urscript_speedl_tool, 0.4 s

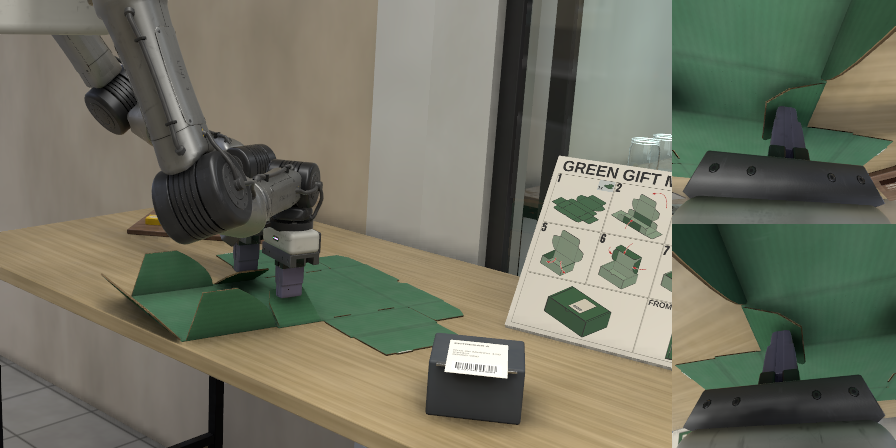R -54 485 1540, 0 100 0, -53 0 85, 0. L -135 486 1672, -1 100 0, -53 0 85, 0. Base. Camera 532, 1 24 97, 100 -4 0

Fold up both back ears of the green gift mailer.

speedl(in_tool([0.000, 0.027, 0.062, 0.00, 0.00, 0.00]), a=5) # right
rq_move(254) # right
speedl(in_tool([-0.001, -0.027, 0.063, 0.00, -0.02, 0.00]), a=5) # left
rq_move(252) # left
set_base([0.000, 0.000, 0.000])
